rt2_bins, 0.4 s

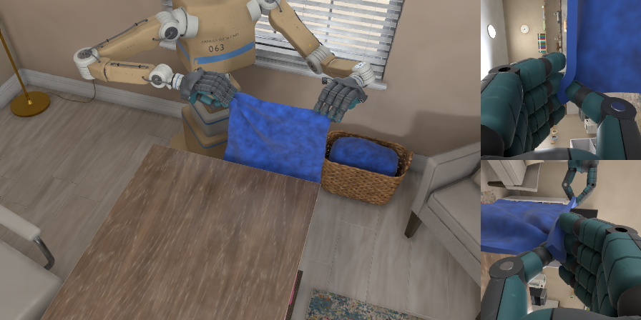R 519 -192 1050, 70 70 -14, 9 11 99, 0, tips 0 -14 180, 43 8 183, 14 8 183, -14 8 183, -43 8 183. L 777 88 1066, 44 -90 -6, -3 5 -100, 0, tips 0 17 180, 43 -4 183, 14 -4 183, -14 -4 183, -43 -4 183. Camera 1728 -751 2145, -61 31 -73, 45 89 0

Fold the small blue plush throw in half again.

0 128 128 128 128 128 128 255 128 128 128 128 128 128 128 128 128 128 128 128 128 128 128 128 128 128 128 128 128 255 128 128 128 128 128 128 128 128 128 128 128 128 128 128 128
